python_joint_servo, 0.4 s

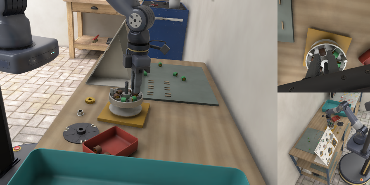R joints 8 57 69 0 54 -43, 598 -75 98, 0 0 -100, 57 -82 0, 19. Torso joints 587. Base. Camera 796 -797 445, -22 87 -44, 96 28 7
arm.servo_j([0.140, 0.997, 1.208, -0.001, 0.938, -0.749])
arm.gripper.move(0.019)
torso.move(0.587)
base.move(0.000, 0.000, 0.000)

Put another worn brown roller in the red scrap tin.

arm.servo_j([0.134, 1.021, 1.209, -0.001, 0.913, -0.744])
